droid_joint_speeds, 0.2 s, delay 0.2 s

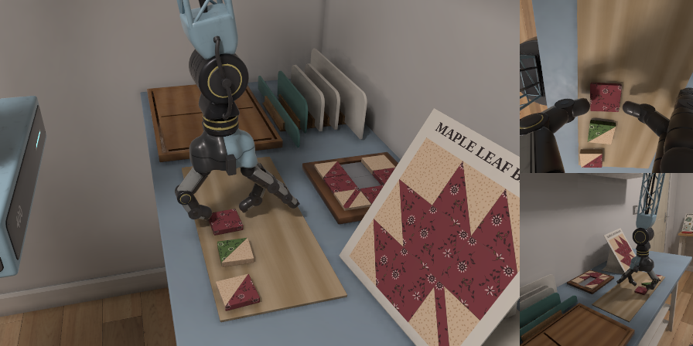R joints -24 34 -4 137 17 8 1, 468 149 38, 2 0 -100, 100 6 2, 52, tips 0 -39 161, 30 122 160, 0 37 164, -30 125 157. Torso joints 555. Camera 333 -595 598, 22 82 -53, 97 -26 1

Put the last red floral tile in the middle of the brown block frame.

[0.05, 0.08, 0.05, -0.01, 0.01, -0.08, -0.01, 0.66, 0.000, 0.000, 0.000, 0.000, 0.000, 0.000, 0.000, 0.000, 0.000, 0.000, 0.000, 0.000, 0.000]
